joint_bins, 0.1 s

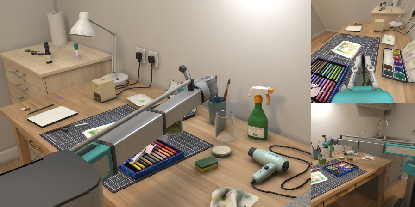R joints 73 239 232 74 -91 90, 504 -852 185, 91 30 -28, 31 -95 0, 6. Torso joints 499. Camera -814 168 826, 75 -54 -38, -61 -79 -7

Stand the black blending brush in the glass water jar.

128 128 128 126 128 128 0 120
